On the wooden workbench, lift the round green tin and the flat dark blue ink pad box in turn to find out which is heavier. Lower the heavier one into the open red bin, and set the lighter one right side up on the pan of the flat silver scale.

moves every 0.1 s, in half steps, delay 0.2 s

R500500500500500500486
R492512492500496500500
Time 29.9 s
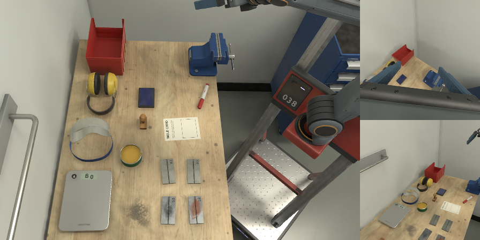C560 R544673463454567559584510554128e679646400

R481530477500490500500
R469548464502482498500
R459562454502476498500
R453570446500474500500
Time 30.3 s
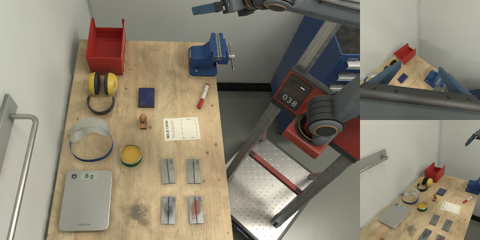C560 R539681458449566555578509562114e680646401

R452574442500472500500
R450576441500470498500
R450576441500470498500
R452576442502472498500
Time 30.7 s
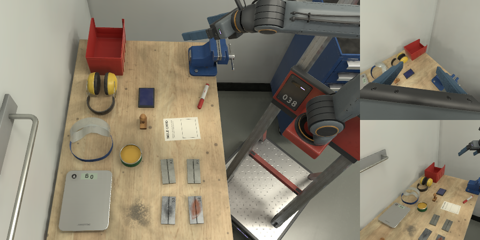C560 R530695447441567545566508575114e678645402

R452576442503472497500
R450576441501472496500
R452576442501472496500
R454576442503474497500
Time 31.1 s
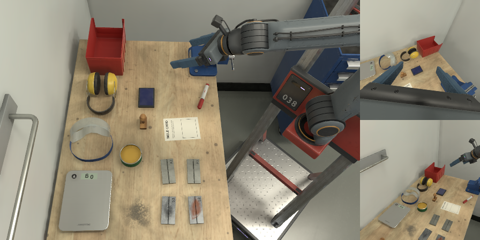C560 R518714432433568532546504588114e670644404

R452576440503474497500
R452576440502474498500
R452576442502474498500
R454576442500474498500
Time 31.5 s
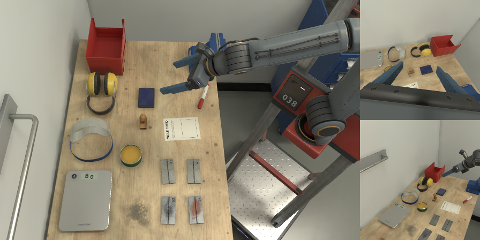C560 R508729421431569522531501595114e657644404

R454576442500474498500
R454576442500476498500
R452576442500476500500
R454574442500476502500
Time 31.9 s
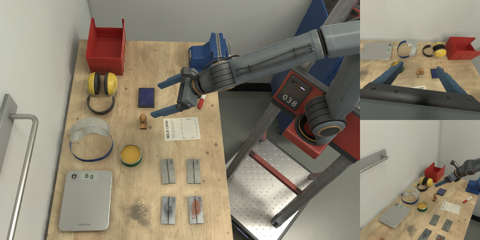C560 R497748407429570508510499599114e641645404

R454574440500478502500
R454576440499478504500
R454576440499478504500
R455572445499480506500
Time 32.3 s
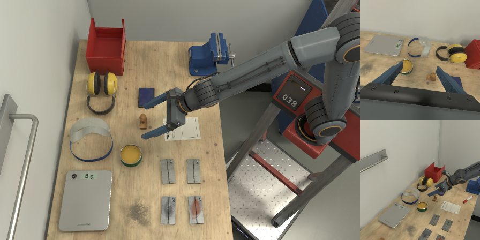C560 R488763395428569497495499600114e624650402

R457568447496480507500
R465556457498482510500
R477540468498484510500
R488522483498490508500
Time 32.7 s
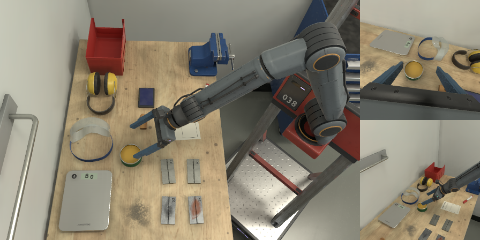C560 R479778384426566485480500598114e607657400

R495510495
hold
hold
R493516494
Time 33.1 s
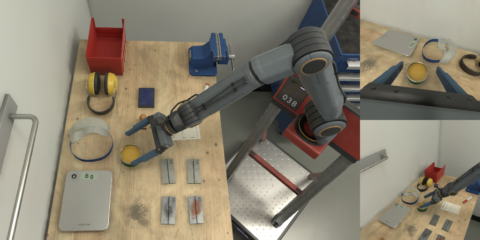C560 R477781382425563482476500597114e604659400

R487532487
R488542489
R495542495
R497540497
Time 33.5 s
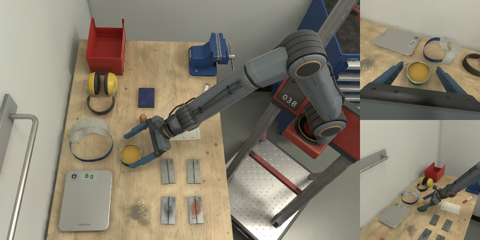C560 R475788380425563482476500597114e599662399

R498532500
R500518502
hold
hold
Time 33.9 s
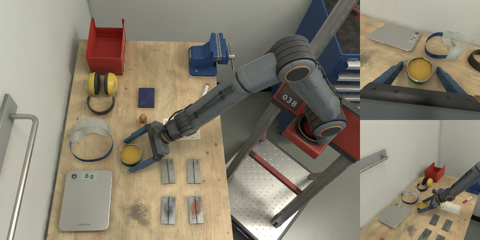C560 R475794380425563482476500597114e594666398

R500498500500500500460
R500498498500500500460
R500500498500500500460
R500500500500500500462
hold
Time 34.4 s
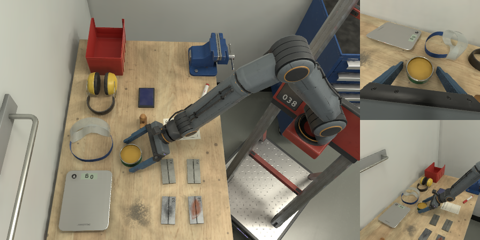C560 R475794379425563482476500597098e594666398

hold
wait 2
R500478500
R500456500
R500438500
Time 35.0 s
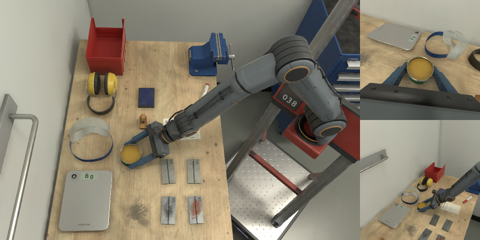C560 R475794380425563482476500597084e595665398

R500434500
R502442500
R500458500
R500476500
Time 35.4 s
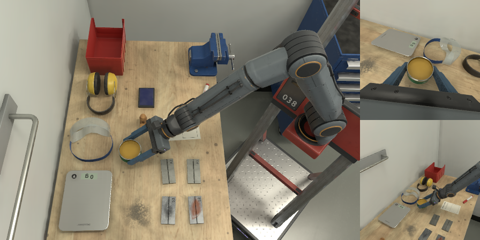C560 R475780380425563482476500597084e603659399

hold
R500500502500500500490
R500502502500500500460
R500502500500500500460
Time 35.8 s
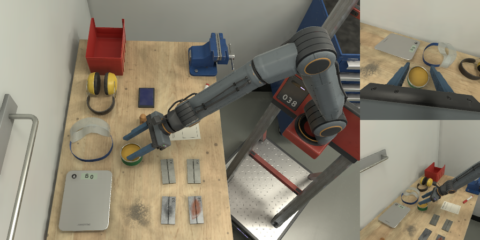C560 R475776380425563482476500597070e605658399

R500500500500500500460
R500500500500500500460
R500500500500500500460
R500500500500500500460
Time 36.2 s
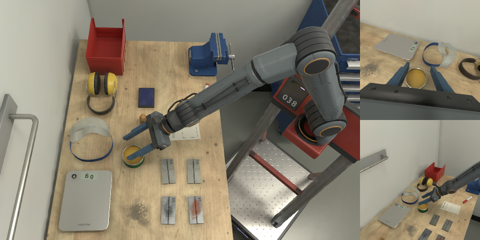C560 R475776380425563481476500597052e605658399

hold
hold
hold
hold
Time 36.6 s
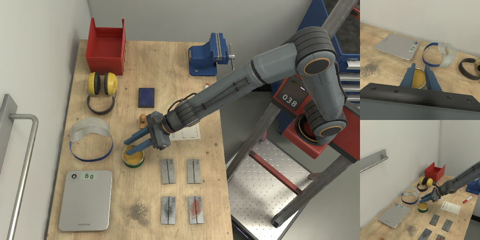C560 R475776380425563481476500597018e605658399

R513508499500500500540
R525514498500498500540
R521520499500498500540
R510526500500498498540
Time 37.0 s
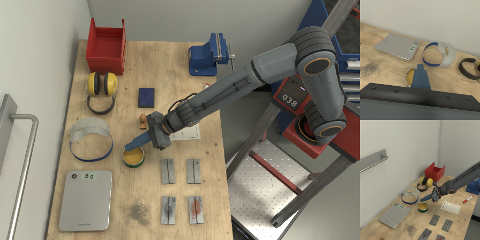C560 R477778380425563481476500597000e606658399

R504518499500498498540
R502504498500500500540
R500500500500500500540
R500500500500500500540
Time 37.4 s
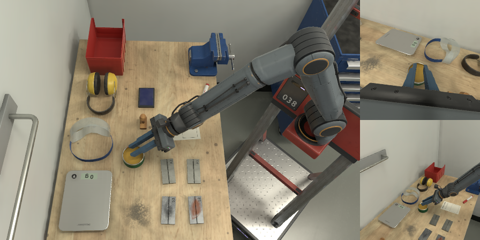C560 R479781379425564480474500597045e604659399

R500500500500500500540
R500500498500500500522
R500500500
hold
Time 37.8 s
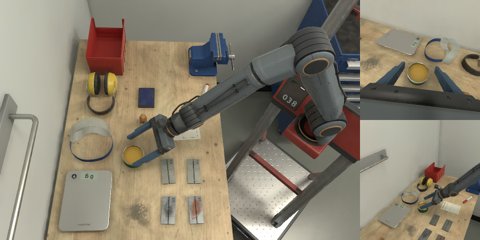C560 R479782379425564480475500597114e604659399

hold
R495516497
R491532496
R491542496
R497540497
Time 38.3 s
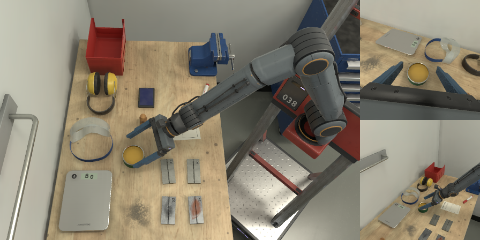C560 R478784379425564481475500597114e601661399

R498538498
R500530500
R500518500
hold
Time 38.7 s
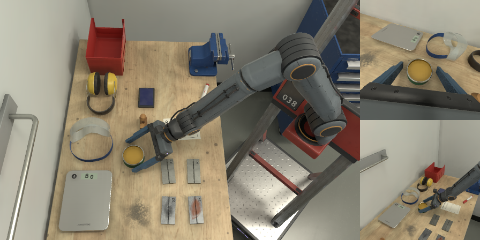C560 R477792378425564481475500597114e596664398

hold
R500500500500500500460
R500500500500500500460
R500500500500500500460
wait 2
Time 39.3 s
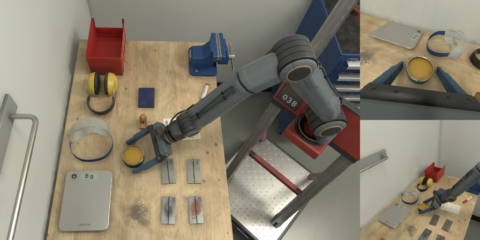C560 R477794378425564481475500597106e595665398

R500498500500500500475
hold
hold
hold
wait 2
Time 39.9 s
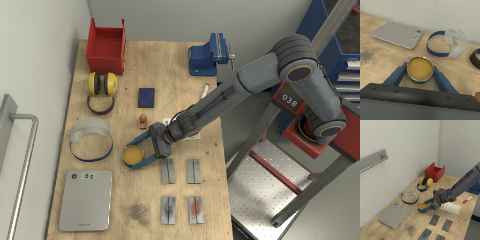C560 R477794378425564481475500597084e595665398

hold
R500478500
R502456500
R502438500
R500434500
R500442500
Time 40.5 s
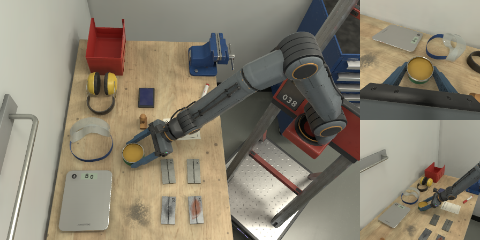C560 R477784378425564481475500597084e601661399

R500458500
R500476500
hold
hold
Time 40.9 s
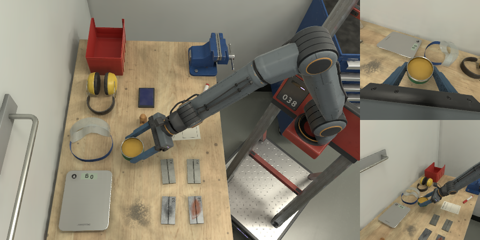C560 R477776378425564481475500597084e607657399

hold
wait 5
R500524500
R500550500
R500562500
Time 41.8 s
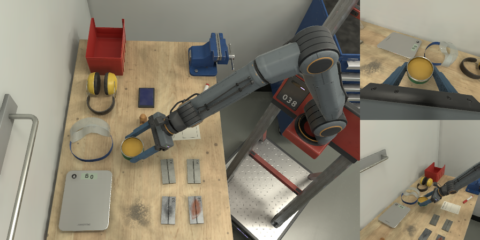C560 R477778378425564481475500597084e605658399

R502558500
R500550500
R500538500500500500527
R500520500
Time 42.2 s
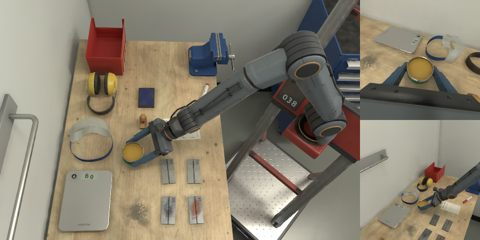C560 R477790378425564481475500597084e597664398

hold
hold
hold
hold
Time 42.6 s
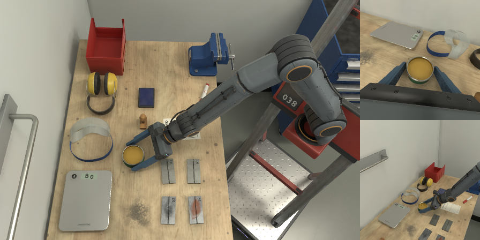C560 R477794378425564481475500597111e595665398

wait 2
R500476500500502500500
R500450502500504502500
R503426507500506502500
R503418515500508500518
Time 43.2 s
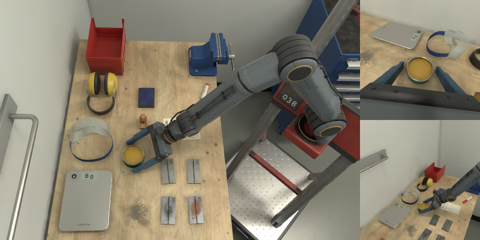C560 R477788379425563482476500597111e599662398

R507424541500510500500
R508444572502512502500
R512466591502512502500
R515484598500512500500
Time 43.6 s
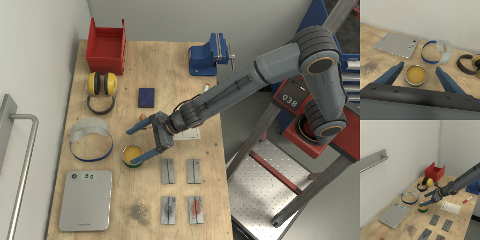C560 R478773388423562487483499599128e610655401

R514492602500512500500
R514496602500512500500
R513500604500512500500
R513500604502512500500
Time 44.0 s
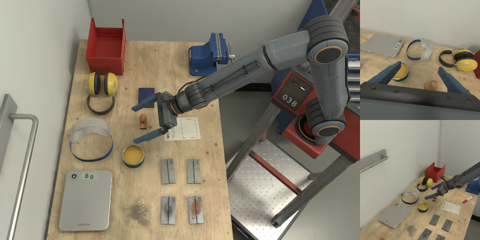C560 R482770410422562494492500600128e615653408

R514502602502512498500
R514504600500512498500
R514514600500510500500
R513526593500506500500
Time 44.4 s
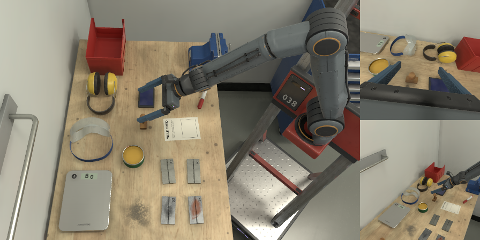C560 R485771429422562500499499600128e616653414

R510546572500502498500
R506560546501496496500
R502558525500494498500
R503544513500496498500
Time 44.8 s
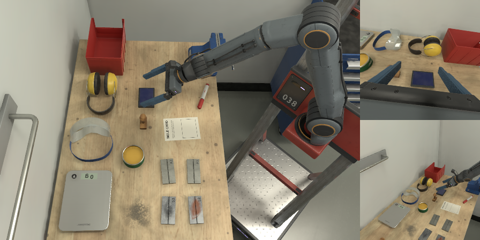C560 R488779447423563501502500600128e610657422

R501524504
hold
hold
hold
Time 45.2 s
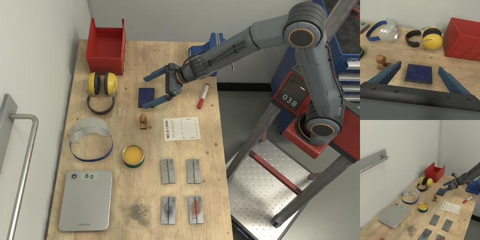C560 R488787450423564499499500600128e606660425

R498516502
R495530503500498500500
R493534503
R498530502
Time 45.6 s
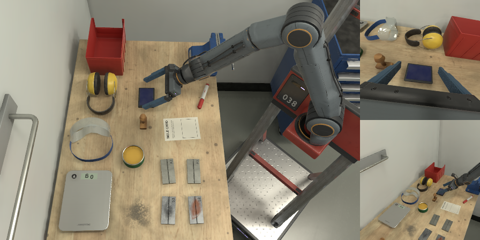C560 R487790450423564499498500600128e604662426

R500518500
hold
hold
R500500500500500500460
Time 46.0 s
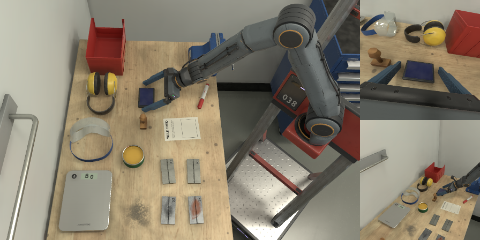C560 R487795450423564499498500600128e601664427

R500500500500500500460
R500500500500500500460
hold
R500498500500500500470
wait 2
